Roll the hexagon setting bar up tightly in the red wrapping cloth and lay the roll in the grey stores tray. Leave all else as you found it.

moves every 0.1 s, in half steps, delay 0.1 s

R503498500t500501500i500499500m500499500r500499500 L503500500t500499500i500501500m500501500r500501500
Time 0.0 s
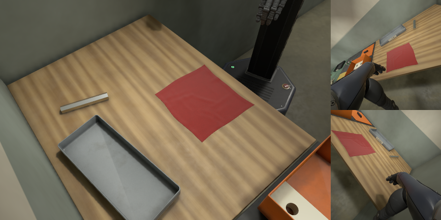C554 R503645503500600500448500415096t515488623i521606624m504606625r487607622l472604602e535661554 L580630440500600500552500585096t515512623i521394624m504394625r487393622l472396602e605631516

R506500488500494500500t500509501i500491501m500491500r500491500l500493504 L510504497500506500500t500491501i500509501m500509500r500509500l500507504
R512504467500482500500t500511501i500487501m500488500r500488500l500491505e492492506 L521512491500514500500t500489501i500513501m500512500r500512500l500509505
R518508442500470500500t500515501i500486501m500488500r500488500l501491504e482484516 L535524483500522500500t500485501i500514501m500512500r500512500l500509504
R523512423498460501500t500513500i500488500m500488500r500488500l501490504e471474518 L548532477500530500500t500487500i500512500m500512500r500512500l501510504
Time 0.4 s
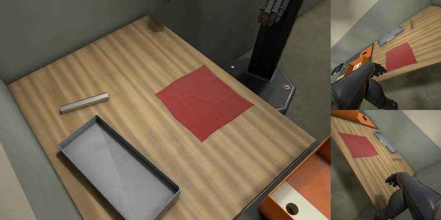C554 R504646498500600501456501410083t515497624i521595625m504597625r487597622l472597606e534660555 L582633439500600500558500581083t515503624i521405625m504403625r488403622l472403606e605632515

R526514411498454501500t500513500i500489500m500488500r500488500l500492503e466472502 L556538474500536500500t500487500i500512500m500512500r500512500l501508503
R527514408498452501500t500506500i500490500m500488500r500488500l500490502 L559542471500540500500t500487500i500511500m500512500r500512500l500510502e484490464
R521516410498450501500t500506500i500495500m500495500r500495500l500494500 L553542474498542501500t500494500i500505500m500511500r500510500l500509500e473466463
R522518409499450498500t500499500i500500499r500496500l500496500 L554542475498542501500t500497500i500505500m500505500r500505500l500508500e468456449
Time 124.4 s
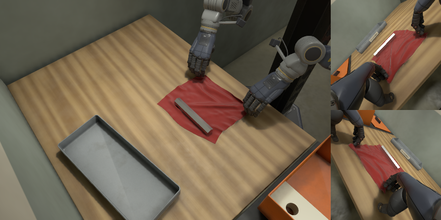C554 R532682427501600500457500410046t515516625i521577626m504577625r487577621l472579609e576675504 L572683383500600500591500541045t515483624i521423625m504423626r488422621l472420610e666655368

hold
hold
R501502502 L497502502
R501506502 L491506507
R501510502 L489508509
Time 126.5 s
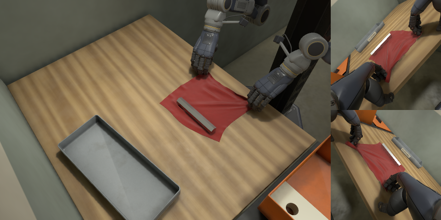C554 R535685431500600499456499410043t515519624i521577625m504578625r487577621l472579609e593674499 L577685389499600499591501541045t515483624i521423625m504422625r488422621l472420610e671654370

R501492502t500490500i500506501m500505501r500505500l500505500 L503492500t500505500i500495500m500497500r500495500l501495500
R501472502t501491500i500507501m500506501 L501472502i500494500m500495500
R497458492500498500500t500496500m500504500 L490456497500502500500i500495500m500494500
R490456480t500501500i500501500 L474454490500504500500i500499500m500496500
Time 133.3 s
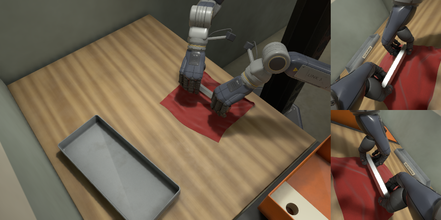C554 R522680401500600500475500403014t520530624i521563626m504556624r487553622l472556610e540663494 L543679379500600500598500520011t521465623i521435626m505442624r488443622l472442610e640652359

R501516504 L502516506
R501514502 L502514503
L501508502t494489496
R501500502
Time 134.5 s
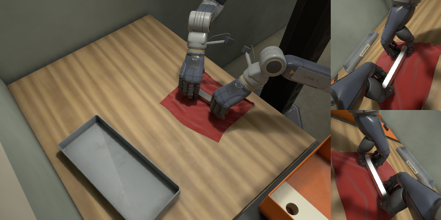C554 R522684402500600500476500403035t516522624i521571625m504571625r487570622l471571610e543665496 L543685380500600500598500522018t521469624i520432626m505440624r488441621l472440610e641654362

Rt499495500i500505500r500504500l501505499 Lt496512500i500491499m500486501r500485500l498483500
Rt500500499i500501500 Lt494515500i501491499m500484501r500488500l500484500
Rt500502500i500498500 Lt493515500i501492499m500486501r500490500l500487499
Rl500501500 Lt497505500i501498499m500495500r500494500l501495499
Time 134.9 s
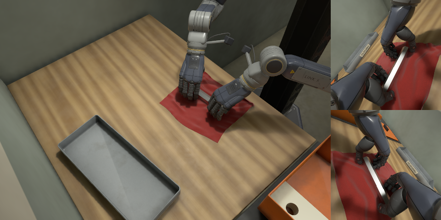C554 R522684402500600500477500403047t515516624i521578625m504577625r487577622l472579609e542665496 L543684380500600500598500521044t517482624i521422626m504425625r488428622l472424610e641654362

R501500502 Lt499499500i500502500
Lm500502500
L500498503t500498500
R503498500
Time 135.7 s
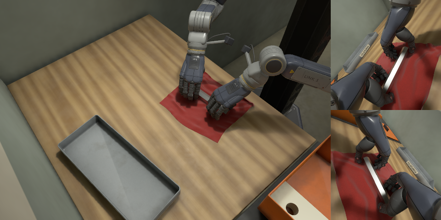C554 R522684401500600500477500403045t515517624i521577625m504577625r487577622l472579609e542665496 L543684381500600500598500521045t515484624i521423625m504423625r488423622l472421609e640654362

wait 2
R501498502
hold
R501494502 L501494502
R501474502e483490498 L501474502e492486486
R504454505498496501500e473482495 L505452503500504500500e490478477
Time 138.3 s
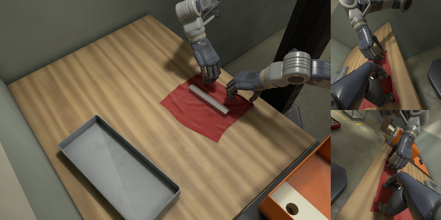C554 R534680418499600500554500416045t515517624i521577625m504577625r487577622l472579609e539663503 L562680391499600500581500442045t515483624i521423625m504423625r488423622l472421609e655647356

hold
hold
R503510500 L501510502
R503522500502502499500 L501520502500500497500
R501522502 L502520503
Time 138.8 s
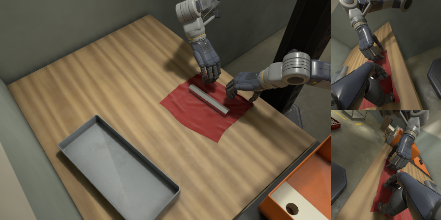C554 R534681418499600499554500416045t515517624i521577625m504577625r487577622l472579609e540663504 L562681390499600500581500442045t515483624i521423625m504423625r488423622l472421609e655647357

R501516502 L502516503
R501508502
L501502502
hold
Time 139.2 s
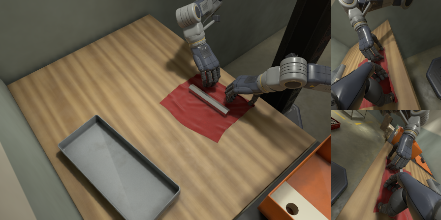C554 R534685418500600500553500415045t515517624i521577625m504577625r487577622l472579609e541664504 L562685390501600500581500442045t515483624i521423625m504423625r488423622l472421609e655648358

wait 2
R501500502 L501500502
R501504502 L501502502
R501506502 L501504502
R501506502
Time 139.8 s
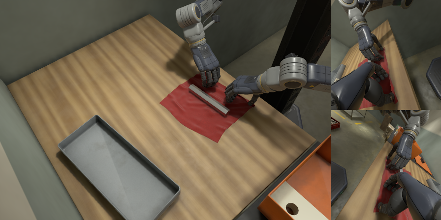C554 R534685418500600500553500415045t515517624i521577625m504577625r487577622l472579609e542664504 L562685391501600500581499442045t515484624i521423625m504423625r488423622l472421609e655649358

L500504500
Rt501500500
hold
Lt500499501
Ri500499500r500499500l500499500 Li500501500r500501500l500502500
R502506499t500505500i500495500m500496500r500494500l500495500 L500506503t500495500i500505500m500505500r500505500l500506500
R503506498 L498506504t500495500
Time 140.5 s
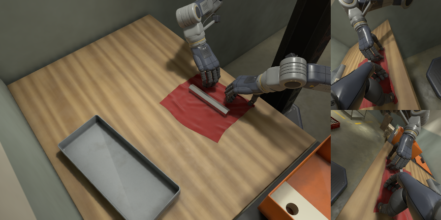C554 R534685418500600500553500415045t515517624i521576625m504577625r487577622l472579609e542664504 L562685391501600500581499442045t515483625i521423625m504423625r488424622l472422609e655648358

R505506496i500495500m500496500r500494500l500495500 L495504504t500494499i500505500r500505500l500506500
R505504493t501505500i500495500m500496500r500494500l500495500 L494504505i500505500m500505500r500505500l500506500
R505506493i500495500m500496500r500494500l500495500 L494504505t500494500i500505500r500505500l500505500
R505506493t501505500i500495500m500496500r500494500l500495500 L494504505i500505500m499504500r500505500l501505500
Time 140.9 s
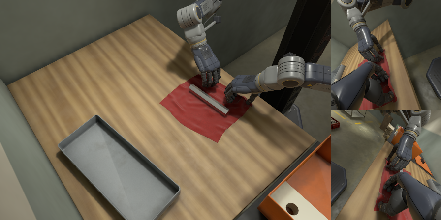C554 R535685417500600500553500415036t515520624i521570625m504571625r487569622l472572609e541664503 L561685392501600500581499442034t515480624i521430625m505430625r488430622l472430609e653648358

R506506495499500498500i500495500m500496500r500494500l500495500 L494504505t500496500i500505500m499505500r500505500l501505500
R506504495t500506500i500495500m500496500r500494500l500495500 L494504505t500494500i500505500r500505500l500505500
R506504495t500506500i500495500m500496500r500494500l500495500 L494506505t500493500i500505500m500505500r500505500l500505500
R505506493t500506500i500495500m500496500r500494500l500495500 L494506505i500505500m500505500r500505500l500504500
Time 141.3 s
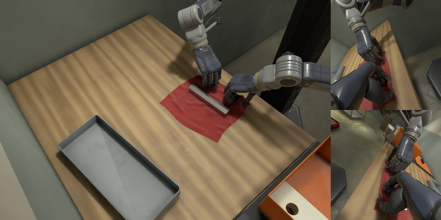C554 R536685415500600500553500415028t515522625i521564625m504566625r487561622l472566609e541664502 L559685392501600500581499442026t515477625i521436625m504435625r488437622l472436609e652649357

R505506493t501507500i500495500m500496500r500494500l501495500 L494504505i500505500m500505500r500505500l500505500
R505506493t501507500i500495500m500496501r500494500l501495500 L494504505t501498499i500505500m500505500r500505500l500505500
R506506495t501508499i500495500m500496500r500494500l500495500 L494504505i500505500m500505500r500505500l500505500
R508506494t500508499i500495500m500495500r500494500l500495500 L495504507i500506500m500505500r500505500l500505500
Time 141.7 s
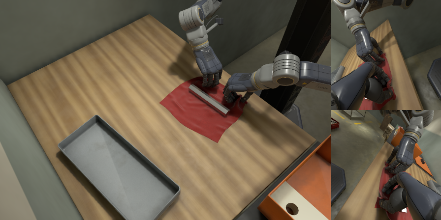C554 R537685414500600500553500415018t515527625i521558626m504561626r487554622l473560609e540663501 L558685393501600499581499442018t514475625i521442626m504441625r488443622l472442609e650649357

R506504495t500508500i500494500m500494500r501494499l500495500 L497504505i500505500m500505500r500505500l500505500
Ri500495500l500495500 Li500505500m500505500r500505500l500505500
R503504500t500505500i500494499m500495500l500495500 Li500506499m500505500r500505500l500505500
Rt500507500i500494499m500494500r500499500l500495500 Li500506499m500505500r500505500
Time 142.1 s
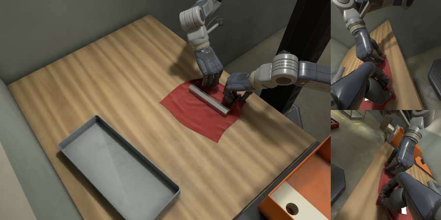C554 R537685413500600500553500415005t515534625i521552626m504555626r488547621l472553609e540663501 L557685394501600500581499442012t515475624i521448626m504448625r488449622l472448609e649649357

Rt500508500m500494500 Lt500497500i500503499
Rt501505499m500494500 Lt501483497i499507497m501503498
Rt501512496i499495498m500497498 Lt503470491i498512494m501507496
Rt503526490i498487494m501494496 Lt504464486i498515492m501509495
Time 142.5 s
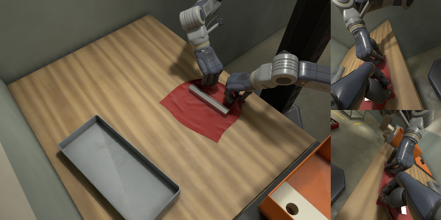C554 R537685413500600500553500415000t514535626i521549625m504549626r488547621l472549609e540663501 L557685394501600500581499442000t515469624i520456623m504452624r488453622l472451609e649649357

Rt505537483i498482491m501492495 L501504502i497515492
Rt506539481i499480490m501491495 L501504502t505468486m501507497
Lm501508497
Lt505469486
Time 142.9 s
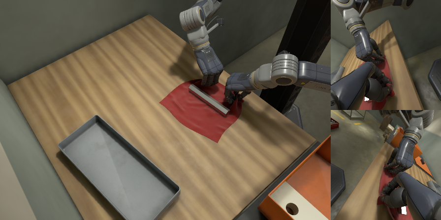C554 R537685413500600500553500415000t514538625i520550625m505549625r488547621l472549609e540663501 L557685394500600500581500442000t514465623i522454624m505454624r488453622l472451609e649649357

hold
hold
hold
R499488496 L496488495
R493472491 L491470489
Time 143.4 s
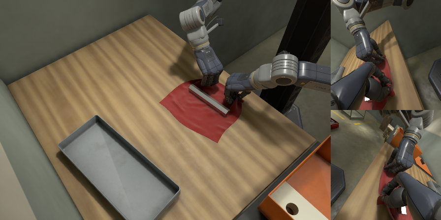C554 R537684413500600500553500415000t514538625i521550625m506549625r488547621l472549609e540663501 L557685394501600500581499442000t514464623i522454624m507454624r488453622l472451609e649649357

R486460486 L487458487
R485458484 L485456484
R478462479 L477460477
R473468473 L472468471
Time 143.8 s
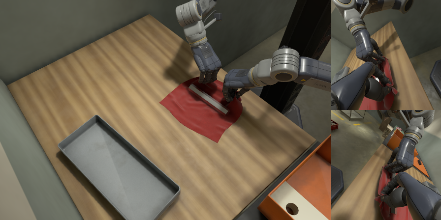C554 R534676409501600500553500415000t514538625i521550625m506549625r488547621l472549609e534659497 L553676390501600500581499442000t514464623i522454624m507454625r488453622l472451609e645645354

R470478468 L468478466
R470490468 L468490466
R475502471 L472500471e479488493
R477510475 L475510474e483490495
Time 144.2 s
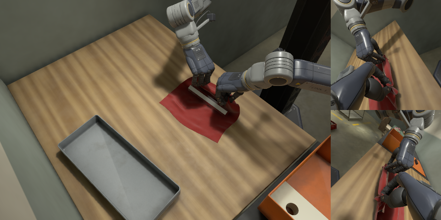C554 R527673402501600500553500415000t514538625i521550625m506549625r488547621l472549609e528653491 L546673382501600500581499442000t514464623i522454624m507454625r488453622l472451609e639641351

R477516477 L477516475
R478518479 L480518478
R482516481 L481518479
R485514484 L484514482
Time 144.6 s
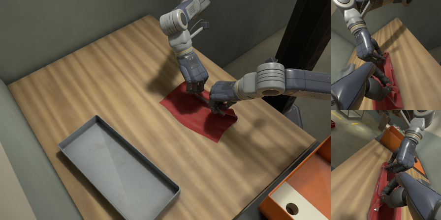C554 R522676396501600500553500415000t514538625i521550625m506549625r488547621l472549609e526650486 L541676377501600500581499442000t514464623i522454624m507454625r488453622l472451609e636640351

R491508492 L490508490
hold
R501500502
R501500502
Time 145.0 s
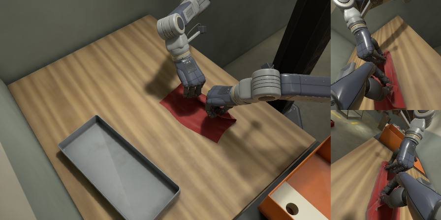C554 R520678395501600500553500415000t514538625i521550625m506549625r488547621l472549609e526650485 L539678375501600500581500442000t514464623i522454624m507454625r488453622l472451609e634640351

Rt505537482i498480490m499491495r500501500 Lt505470487
Rt503523489i499492496m498501498r499509502l498508502 Lt504481493i498505497m497499499r499491501l498493502
Rt501495499i501516502m498518501r499523502l497523502 Lt502505500i500481503m497481501r498476502l497480503
Rt501475500i500526501m500527501r499534501l500531500 Lt501524501i500471502m499469501r499468501l501472501
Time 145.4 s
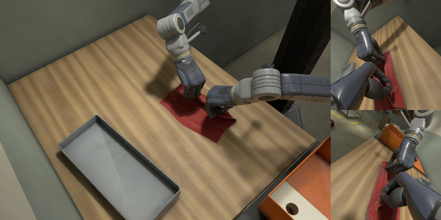C554 R520678395501600500553500415000t514539624i521552626m504551625r487552623l471553610e526650485 L539678375501600500581500442000t514463623i521452625m506452625r487449622l471447610e634640351

Rt501469500i500530499m501530500r500523499 Lt501529502i500467500m499468501r500477499l501476499
Rt500475500i500520498m501519499r501511498 Lt500522501i499479499m499482500r502489498l502487498
Rt500490499r501505498l502507499 Lt500508500m499490499r501494498l501491498
Rt500498500m500508500l501504499 Lm499492499
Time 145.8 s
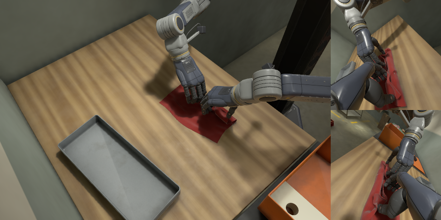C554 R519678395500600500553500415053t515512624i521581625m504577625r487579622l472581610e526650485 L539678374500600500581500442052t515489625i521419626m504424626r487421622l471420610e634640351

Rm501508500 Lt500499500m500490499l501496499
Rm501509500 Lm500490500
Rm501509500 Lm500490500
Rm501509500
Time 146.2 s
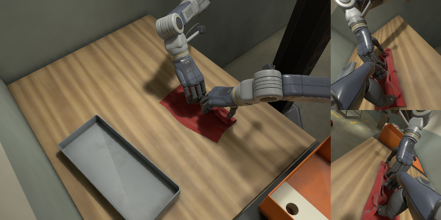C554 R519678395501600500552499415055t515511624i521582625m504579625r488582621l472585609e526650485 L539678374500600500582500442054t515489625i521418626m504421625r487418621l472415609e635640351

Rm501509500 Lm500491499
Rm501509500 Lm500491499
Lm500491499
Rm502509499 Lm500491499
R512496496 L497494510m501491499
R512486496 L496484508
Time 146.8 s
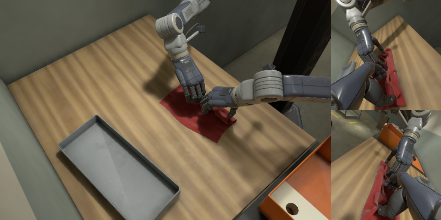C554 R518678395501600499552499414056t515511624i521582625m504582626r488582621l472585609e526650485 L539678374500600500582500442055t515488625i521418626m504419625r487418621l472415609e635640351

R509476495 L493474508
R509472498501502502500 L495470509500494500500m500491500
R508474501501512502500 L497474512500484500500m500491500
R510482503501522502500e499502511 L500482513499474498500e502492493
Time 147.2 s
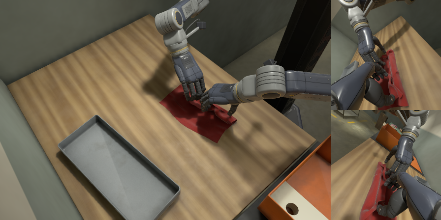C554 R518673395501600499547499412057t515511624i521582625m504585625r488582621l472585609e525649485 L539673374499600501585501448056t515488625i521418626m504416625r487418621l472415609e635639350

R508490504501532502500 L501490512499466498500
R507494505501536502500 L500492510499462498500
R503494508501538502500m501500500 L501494507499460498500m500499500
R500496510501538502500m499495500 L504496505499460498500m500505501
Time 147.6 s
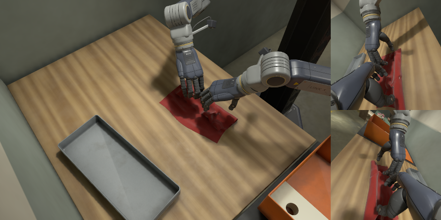C554 R519671396501600500525499403060t515511624i521582625m505590625r488582621l472585609e526651488 L539671376500600500595500470059t515488625i521418626m504410625r487418621l472415609e637639350

R501496512500538500500m499493500 L505496506500462500500m500507501
R501496512500538500500 L505496506500462500500m500507500
R500496510500536500500 L505496506500462500500e492504503
R502498509500532500500 L503496508500468500500
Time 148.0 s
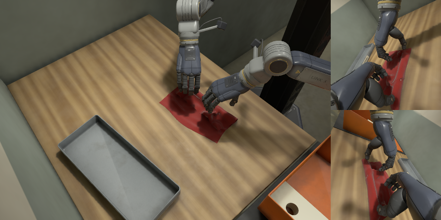C554 R519671398501600500495500400057t515511624i521582625m504583625r488582621l472585609e530655491 L540671376500600501600500500056t515488625i521418626m504417625r487418621l472415609e637642352

R501498507501526502500 L504498505500474500500
R501498507501518502500 L502498503499480498500
R501498504500512500500 L502498503499486498500
R501498502500508500500
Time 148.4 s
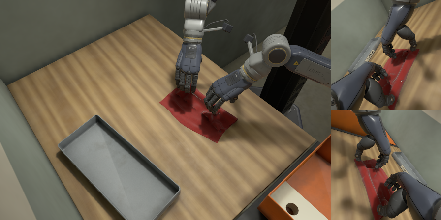C554 R519670399500600500478500403056t515511624i521582625m504583625r488582621l472585609e532658492 L540670377500600500598500519055t515488625i521418626m504418625r487418621l472415609e635643353

R501498502
hold
hold
R502506499507498492500 L498506501507500492500
R500516497515500483500 L496514501516500485500
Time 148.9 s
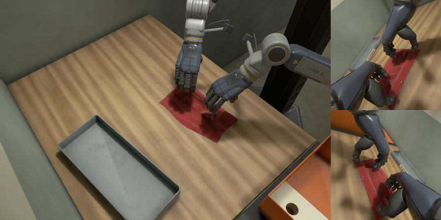C554 R519670400500600500475500403056t515511624i521582625m504583625r488582621l472585609e533658492 L540670377501600500598499520055t515488625i521418626m504418625r487418621l472415609e635643353

R498522494523500477500 L493522498521500478500
R498524494526500475500 L493524498525500473500
R499520496520502480500 L494520499521502478500
R502516499512502486500 L498518501513502487500
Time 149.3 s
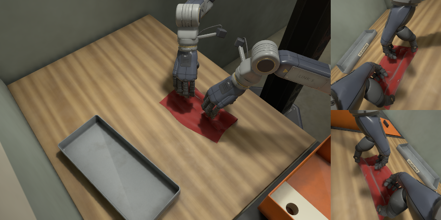C554 R519675399516597516477519405056t515511624i521582625m504583625r488582621l472585609e528653485 L540675377517597515596480519055t515488625i521418626m504418625r487418621l472415609e629641353

R503518500505500493500e496492495 L500518503
R503522500 L501520502
R501524502 L501524502
R501522502 L501522502
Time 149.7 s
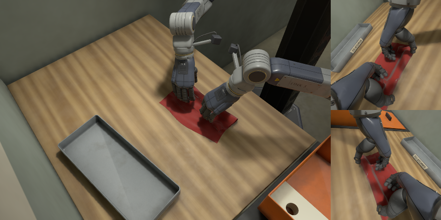C554 R519679398523595521478526406056t515511624i521582625m504583625r488582621l472585609e528651483 L539679378523595521595474516055t515488625i521418626m504418625r487418621l472415609e627642354

R501512502 L501512502500500500500
hold
Rm499500501 Lr500499501
hold
